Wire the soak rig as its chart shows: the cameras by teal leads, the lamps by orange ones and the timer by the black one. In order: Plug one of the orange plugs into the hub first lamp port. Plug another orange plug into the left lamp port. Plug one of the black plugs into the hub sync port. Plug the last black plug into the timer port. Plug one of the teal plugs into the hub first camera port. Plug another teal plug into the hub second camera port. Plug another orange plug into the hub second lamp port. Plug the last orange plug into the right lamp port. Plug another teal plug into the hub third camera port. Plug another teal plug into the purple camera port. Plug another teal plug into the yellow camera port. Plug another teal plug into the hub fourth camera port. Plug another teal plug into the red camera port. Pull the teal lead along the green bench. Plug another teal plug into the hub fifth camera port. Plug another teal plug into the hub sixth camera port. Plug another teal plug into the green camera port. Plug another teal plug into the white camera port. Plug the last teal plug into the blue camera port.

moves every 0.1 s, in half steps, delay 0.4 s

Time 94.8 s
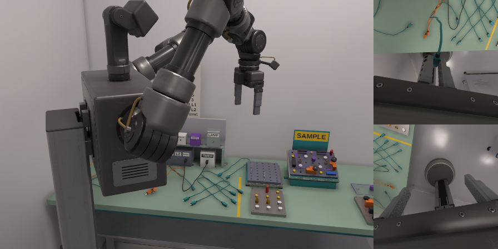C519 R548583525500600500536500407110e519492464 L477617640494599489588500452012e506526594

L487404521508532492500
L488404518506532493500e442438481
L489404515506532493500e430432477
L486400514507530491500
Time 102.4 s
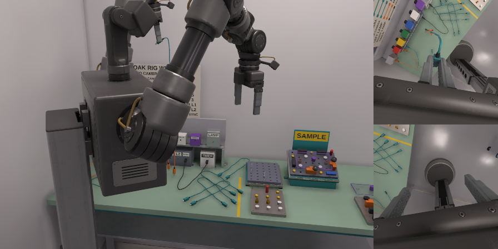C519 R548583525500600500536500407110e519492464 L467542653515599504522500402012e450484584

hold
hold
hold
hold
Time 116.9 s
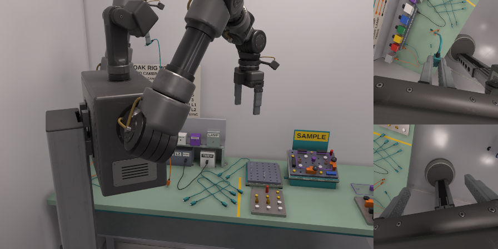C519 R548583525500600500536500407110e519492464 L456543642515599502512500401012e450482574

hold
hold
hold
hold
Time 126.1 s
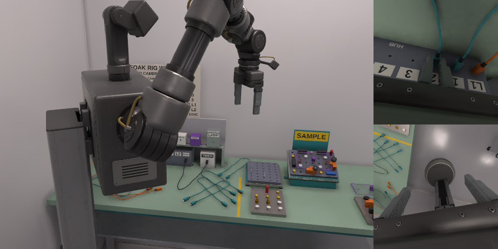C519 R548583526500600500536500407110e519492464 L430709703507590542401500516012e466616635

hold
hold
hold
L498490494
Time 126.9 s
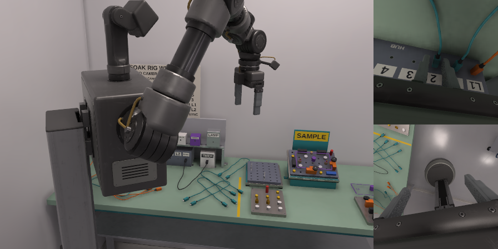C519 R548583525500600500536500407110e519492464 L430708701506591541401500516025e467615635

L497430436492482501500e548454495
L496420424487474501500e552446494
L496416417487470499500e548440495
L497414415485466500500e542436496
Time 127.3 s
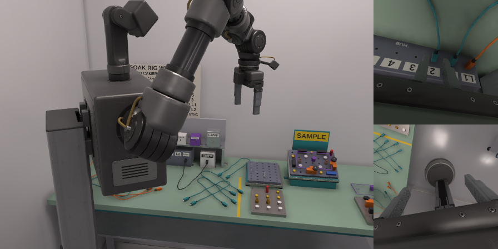C519 R548583525500600500536500407110e519492464 L428699696506591541401500514030e474610635

L497416415484466498500e534416503
L500424418483464496500e525404507
L501436424481462495500e514410507
L501448435481460495500e511410506
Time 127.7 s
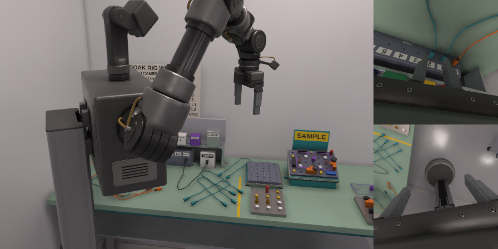C519 R548583525500600500536500407110e519492464 L428683681499594534400500496030e483598633

L503458445482460494500e504422505
L503464451482460494500
L505470455482462492500
L506478458484462492500
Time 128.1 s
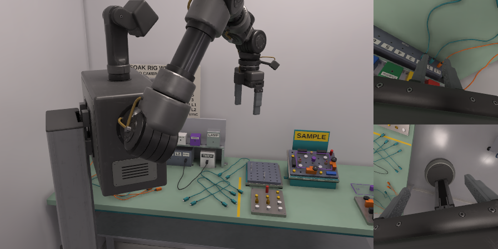C519 R548583525500600500536500407110e519492464 L428669665494597523404501471030e487581634

L506482463485460489500e483450511
L506486467486460488500e474442515
L507488469486462488500e469450515
L507490471488462488500
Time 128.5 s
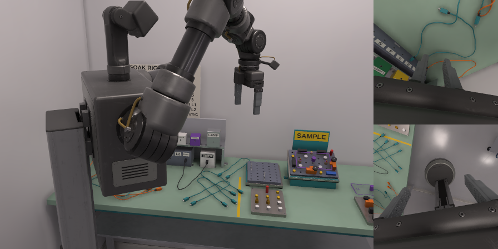C519 R548583525500600500536500407110e519492464 L428662656494599510415500447030e487571635

L509492475490462487500
L510494476490462487500
L510496476489462485500e456468519
L510498478491462484500e441460520
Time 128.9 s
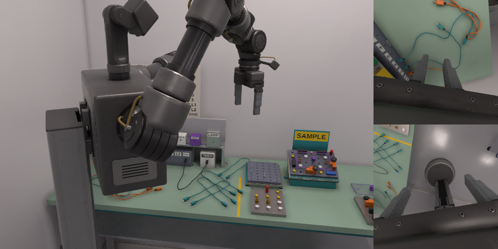C519 R548583525500600500536500407110e519492464 L430659649500600500433500426030e481561638

L509500479493460483500e441468520
L509502479494462485500
L508504477496462484500
L510506478498462484500e440490518
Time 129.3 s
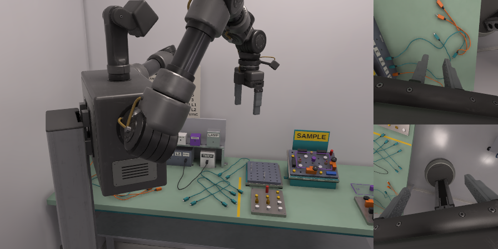C519 R548583525500600500536500407110e519492464 L432658644511599495455500411030e473556641

L510508478499460481500e424480521
L510512478499462481500e422490520
L508516477499462483500e428506519
L508518477502462484500
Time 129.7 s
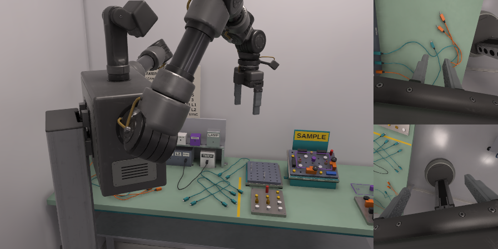C519 R548583525500600500536500407110e519492464 L433659640523597496480500402030e463553645

L507522475502460484500
L509528475504462483500e393526514
L509532475504462483500e378532510
L507542471506462482500
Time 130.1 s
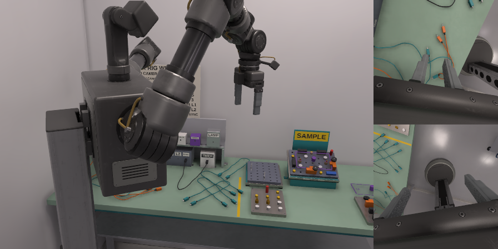C519 R548583525500600500536500407110e519492464 L435662636535594503507500400030e448553649

L505550470506462484500
L505566470507462486500
L506582467509462485500
L505594465509462485500e327658418
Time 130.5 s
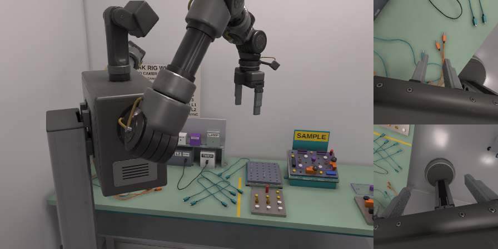C519 R548583525500600500536500407110e519492464 L437668631543589516534500406030e425561651

L503602462510462487500e362678397
L508598458508466488500
L505582465507472491500
L503556477507482495500
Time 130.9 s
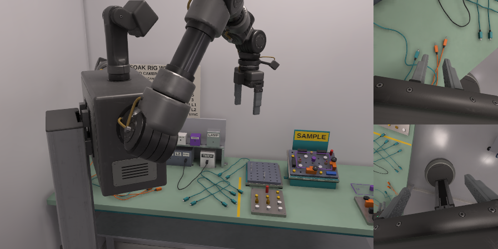C519 R548583525500600500536500407110e519492464 L438682625546583533557501418030e391586642

hold
L501506497500496500500
hold
hold
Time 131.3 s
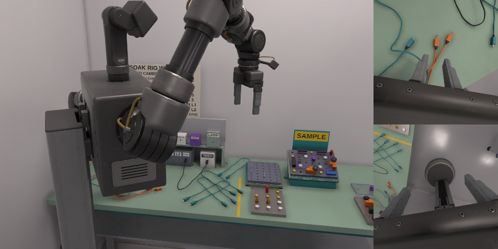C519 R548583525500600500536500407110e519492464 L439700618543577547574500432030e377614623

hold
L499500498
L500500500
L499502503
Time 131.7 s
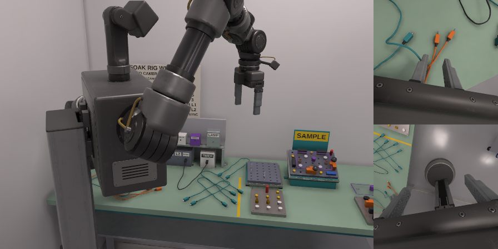C519 R548583525500600500536500407110e519492464 L439702617542577549576500435030e377615622

L499500503
hold
hold
hold
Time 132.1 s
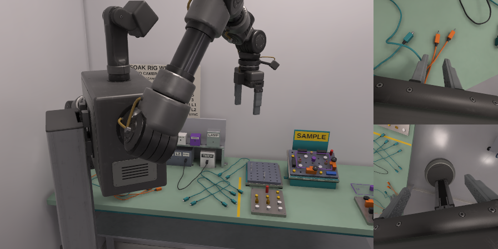C519 R548583525500600500536500407110e519492464 L439702617542577549576500434030e377615622

L515512515500500500489
L531526533498498501500
L542536548497496503500
L542538549497496503500
L538534545497496503500
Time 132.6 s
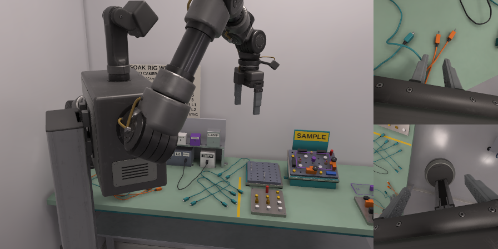C519 R548583525500600500536500407110e519492464 L439702618542577548576500434030e377615623

L529530533
L517526521
L510524513498500501500
L508524510
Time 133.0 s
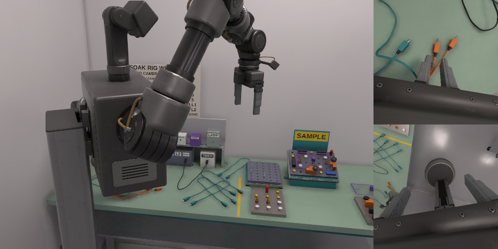C519 R548583525500600500536500407110e519492464 L447710626540578549577500436019e384616628

L508524510
L506516504
L503506501
hold
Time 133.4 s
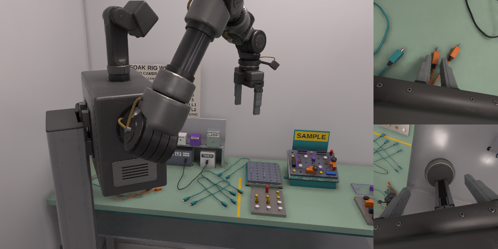C519 R548583525500600500536500407110e519492464 L451715631539579548578500437019e387618629

L499500498500500500481
hold
hold
L500500500
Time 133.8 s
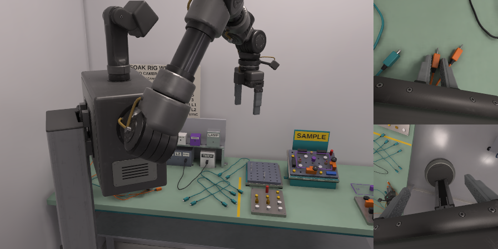C519 R548583525500600500536500407110e519492464 L452718632539579548578500437019e388619628

hold
hold
hold
hold
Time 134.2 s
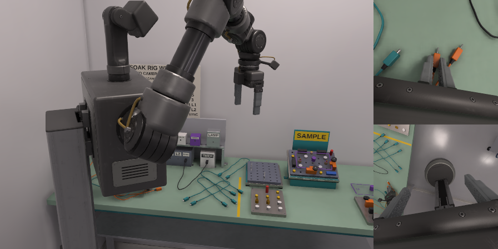C519 R548583525500600500536500407110e519492464 L452718632539579548578500437012e388619628

L501500502
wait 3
L502470499
L499442498
L493422499496502502500
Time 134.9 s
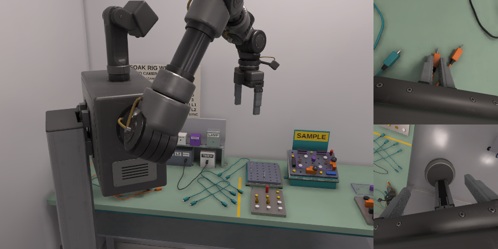C519 R548583525500600500536500407110e519492464 L452718632539579548578500437012e388619628

L483418501490504502500
L469416504478508505500
L455414506469512509500
L444414506464516513500
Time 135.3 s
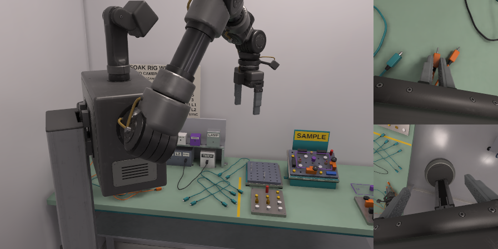C519 R548583525500600500536500407110e519492464 L452711632539579547578500437012e388611633

L437412505465516515500
L434408504469516515500
L432404504474514515500
L429402506480510515500
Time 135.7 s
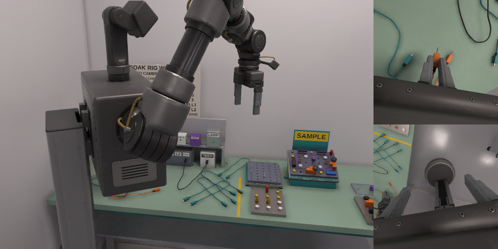C519 R548583525500600500536500407110e519492464 L445694633538587532574493433012e400578647

L427402507486508514500
L429404506492506512500
L430404508496506512500
L429404506498504512500
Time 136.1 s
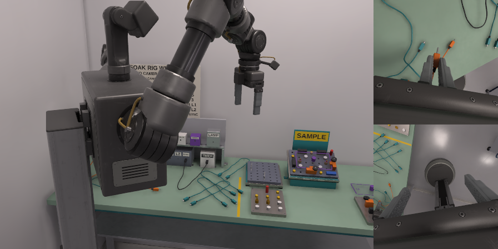C519 R548583525500600500536500407110e519492464 L432675634531595511568487427012e420549648

L427402507500502511500
L429402506502500510500
L431402505503500512500
L431400505504498514500
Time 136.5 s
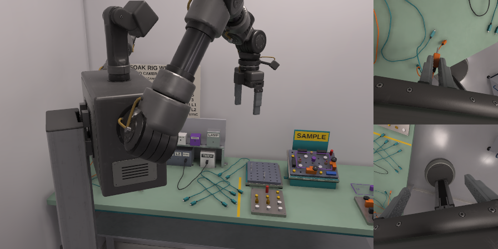C519 R548583525500600500536500407110e519492464 L418656635522597506566489425012e430532643

L433398506506496515500
L438396507509494516500
L440394506509492516500e524440449
L443392504512488519500e530442446
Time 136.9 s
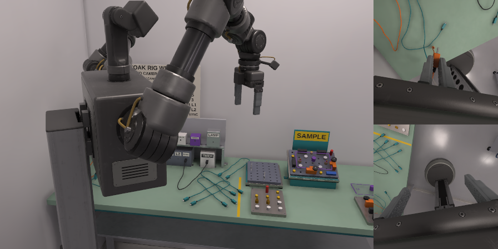C519 R548583525500600500536500407110e519492464 L404636637515599507566495425012e435520636

L447390503513484521500e538448445
L451390501514482522500
L455388501514480524500
L460388502518478527500
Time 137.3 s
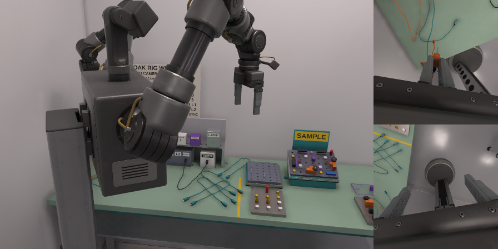C519 R548583525500600500536500407110e519492464 L392615638504599514570507429012e440508626

L462386503518476527500
L464390502516474528500
L466392501514474529500
L466394501513474531500
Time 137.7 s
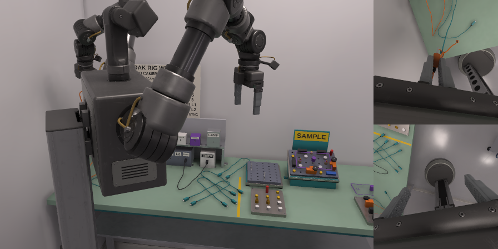C519 R548583525500600500536500407110e519492464 L382593639486596523576526440012e451500615

L468396502512476530500
L472410501509480527500
L478428500507484521500
L485456500505490513500
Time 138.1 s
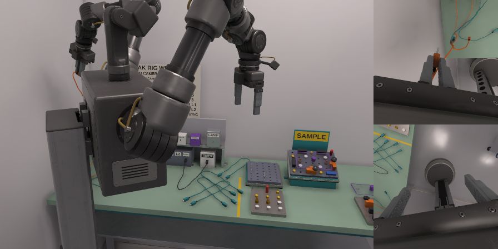C519 R548583525500600500536500407110e519492464 L375571639463588529578547458012e464500609

hold
hold
L499500498
hold
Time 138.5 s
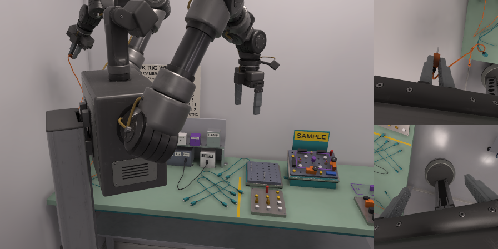C519 R548583525500600500536500407110e519492464 L370554639445579529574561471012e471502607

hold
hold
hold
hold
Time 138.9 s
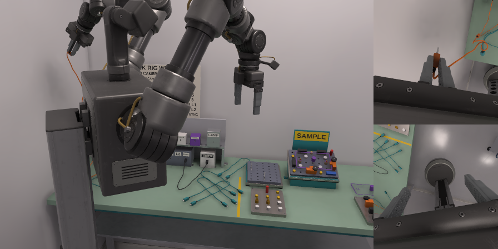C519 R548583525500600500536500407110e519492464 L369553639445578529573562473012e471502607

hold
hold
hold
hold
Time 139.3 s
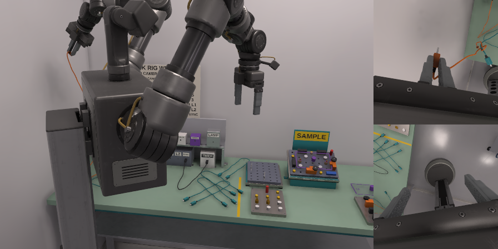C519 R548583525500600500536500407110e519492464 L370553639445578529573562472012e471502607

hold
hold
hold
hold
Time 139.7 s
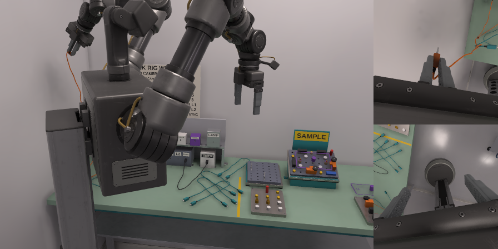C519 R548583525500600500536500407110e519492464 L370553639445578529573562472012e471502607

hold
hold
hold
hold
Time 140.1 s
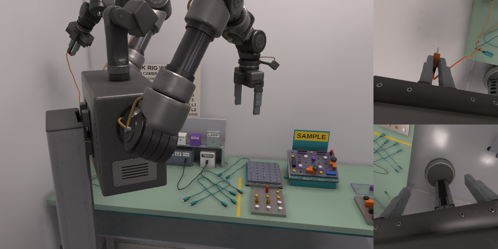C519 R548583525500600500536500407110e519492464 L370553639445578529573562472012e471502607

hold
hold
hold
hold
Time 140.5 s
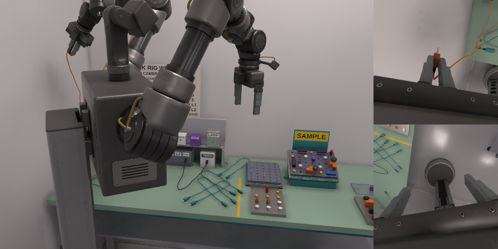C519 R548583525500600500536500407110e519492464 L370553639445578529573562472012e471502607

hold
hold
hold
hold
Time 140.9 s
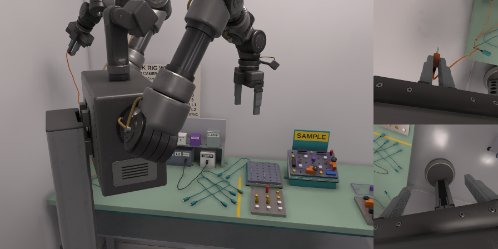C519 R548583525500600500536500407110e519492464 L370553639445578529573562472012e471502607

hold
hold
hold
hold
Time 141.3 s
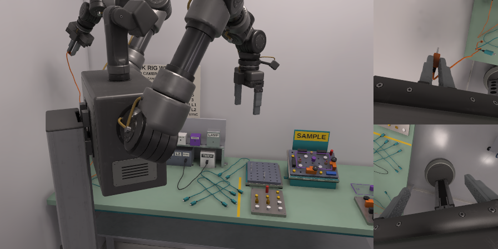C519 R548583525500600500536500407110e519492464 L370553639445578529573562472012e471502607

hold
hold
hold
hold
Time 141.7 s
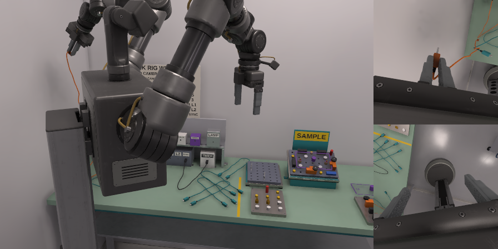C519 R548583525500600500536500407110e519492464 L370553639445578529573562472012e471502607

hold
hold
hold
hold
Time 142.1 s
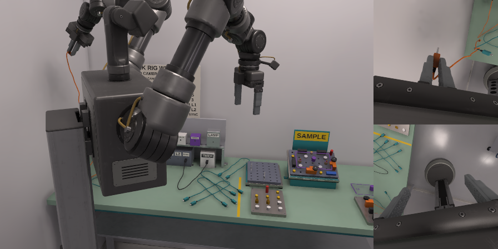C519 R548583525500600500536500407110e519492464 L370553639445578529573562472012e471502607

hold
hold
hold
hold
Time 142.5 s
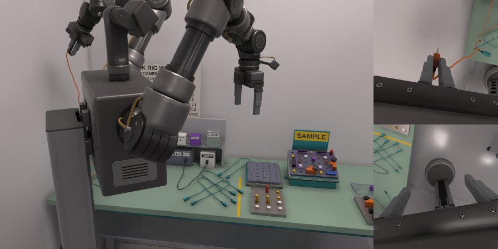C519 R548583525500600500536500407110e519492464 L370553639445578529573562472012e471502607

hold
hold
hold
hold
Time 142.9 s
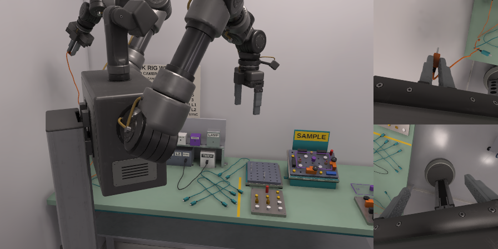C519 R548583525500600500536500407110e519492464 L370553639445578529573562472012e471502607

hold
hold
hold
hold
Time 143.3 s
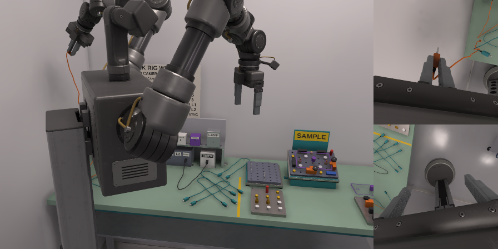C519 R548583525500600500536500407110e519492464 L370553639445578529573562472012e471502607

hold
hold
hold
hold
